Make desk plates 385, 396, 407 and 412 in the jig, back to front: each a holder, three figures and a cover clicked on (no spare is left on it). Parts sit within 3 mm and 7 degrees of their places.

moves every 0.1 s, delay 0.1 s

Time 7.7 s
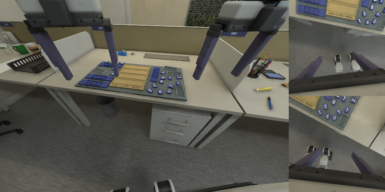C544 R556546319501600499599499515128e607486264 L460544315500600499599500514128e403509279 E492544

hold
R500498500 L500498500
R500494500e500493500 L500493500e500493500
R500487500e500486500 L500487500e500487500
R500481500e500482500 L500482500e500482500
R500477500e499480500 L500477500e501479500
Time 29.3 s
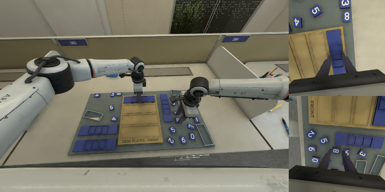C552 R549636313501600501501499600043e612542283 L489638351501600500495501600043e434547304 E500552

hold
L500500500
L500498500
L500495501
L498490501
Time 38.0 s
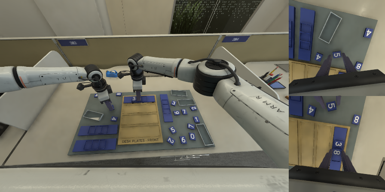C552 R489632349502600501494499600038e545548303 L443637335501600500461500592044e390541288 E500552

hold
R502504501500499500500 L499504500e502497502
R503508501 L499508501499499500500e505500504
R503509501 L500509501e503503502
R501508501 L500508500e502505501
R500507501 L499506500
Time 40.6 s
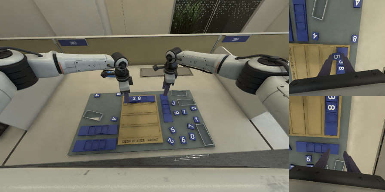C552 R537631361501600501504499600056e577545302 L474629345500600499479501598037e413540300 E500552

R557506512500504500500 L557506518501510499500
R546510510500503500500 L546509514501508500500
R533511507500502499500 L532510510501506500500
R518508503 L516508506
R506505500
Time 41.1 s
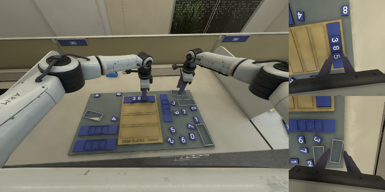C552 R562635366501600501509499600056e587548299 L498633352500600498495502600037e442546304 E500552

L499501501501500499500
hold
L500500500
hold
R500501500
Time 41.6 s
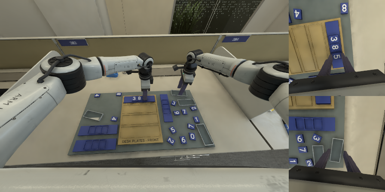C552 R562636366502600501509499600056e588548298 L499634352501600500495500600037e443547304 E500552

R500505500500501500500 L499503500
R500510499 L498507500500501500500
R500512498 L498508500
R500510498 L498507501
R500507499 L499505501
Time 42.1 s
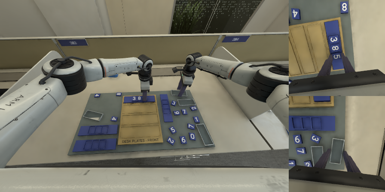C552 R563639366502600501510499599056e587550298 L498636352501600499496501600037e443548304 E500552

R501504500500500500484 L499503501500500500515
L499503501500500500512
R500501501
hold
hold
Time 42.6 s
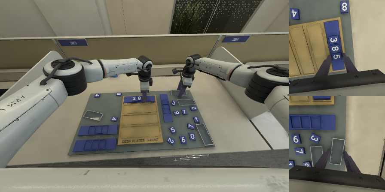C552 R563642366502600501510499599050e587551298 L498637352501600499496501600053e443549304 E500552

hold
R500499500
R499497500 L500498500
R499493499 L500495499
R498484499 L498491498
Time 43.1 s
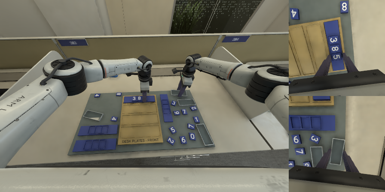C552 R562641365502600501510499599049e587551298 L498637352501600499496501600049e443549303 E500552

R494476499 L495488495
R480475495499499501500 L484487486e472485502
R464480490499497500500 L472489476
R449488488500496500500 L461495468
R440495488500496500500 L454500462
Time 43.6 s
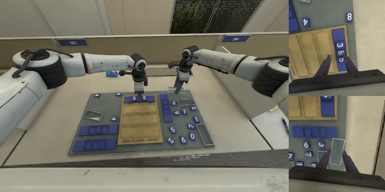C552 R551629363502600501507499600049e588545299 L489631345501600500496500600049e431542304 E500552

R438497487500496500500e469496511 L452501460
R439496487500496500500 L452500461
R438497486500496501500 L451499461
R437499485500496501500 L450499460
R438503486500496500500 L451499460
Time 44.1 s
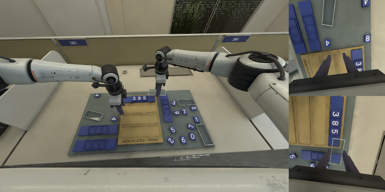C552 R520628356502600501500499600049e571544304 L465631325502600501496500600049e400538295 E500552

R441506488500496500500 L452500461e456494464
R452510491500497501500 L451502462e460495460
R466511495501498501500 L453504464
R482508498 L463508471
R494503500 L475511479
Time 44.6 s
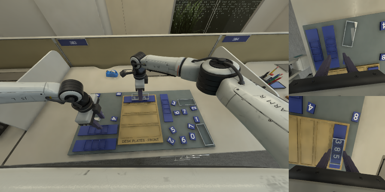C552 R491632350501600501494499600049e548547303 L437631303502600500496500600049e375535273 E500552

L487509488
L495505496
L499503499
hold
hold
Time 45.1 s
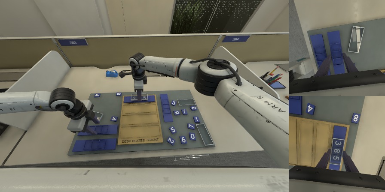C552 R490632350501600501494499600049e547548303 L432635298501600500496501600049e370537265 E500552

hold
R500504500
R500508500
R499509500
R499508500
R500506499
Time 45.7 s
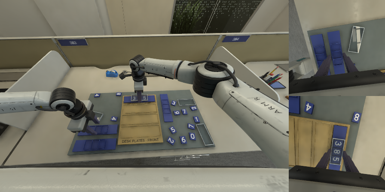C552 R490635350501600501494499600049e546549303 L432635298501600499496501600049e370537265 E500552

R500505500
R500505500
R500505500
R500506500
R500508500
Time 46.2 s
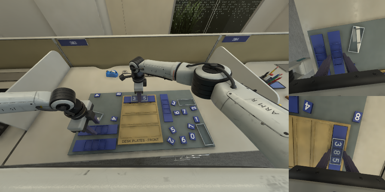C552 R490637350502600501494499600049e545551303 L432635298501600500496500600049e370537266 E500552

hold
R500507500
R500505500
R500502500
R500500500
R500498500
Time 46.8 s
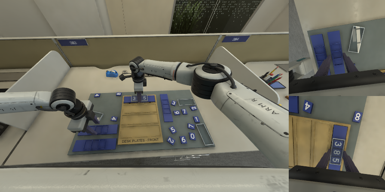C552 R490637350502600501494499600049e545551303 L432635298501600499496501600049e370537265 E500552

hold
hold
hold
hold
hold
L500505500
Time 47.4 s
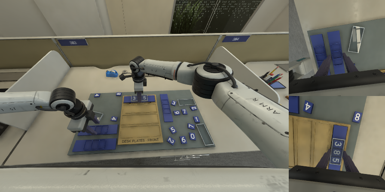C552 R490636350501600501494499600049e545550303 L432635298501600499496501600049e370537265 E500552

R500500500 L500510499500499500500
L500512499
L500510501
L500507501
R500500499500500500514 L500504500500500500488
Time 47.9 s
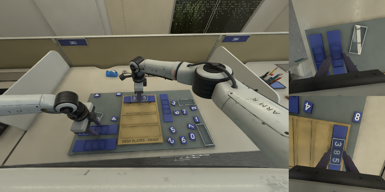C552 R490636350501600501494499600049e545550303 L432640298501600499495501600049e371539266 E500552

R500500499500500500506
R500500500
hold
hold
hold
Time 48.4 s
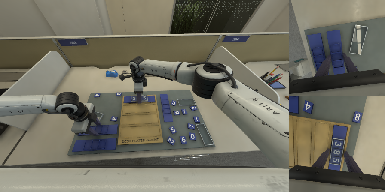C552 R490637350501600501494499600055e545550303 L432640298501600499495501600045e371539267 E500552

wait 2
L500500500500500500493
R500498500 L500497500500500500504
R500496500 L500493500
R502491500 L502485501
R507487500500501500490 L506479503500500500505
R521487498500505500500 L518480511500500500515
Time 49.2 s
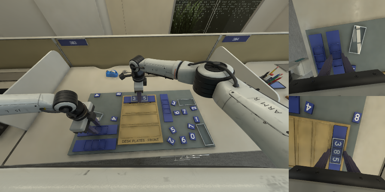C552 R490634350501600501494499600055e546549303 L432637298501600500495500600037e371538266 E500552

R536489497499509500500 L530484520
R550494496499512500500 L541490526
R559498495499514500500 L548494528
R564500494499514500500 L551497529500500500491
R565501492499514500500 L551499530
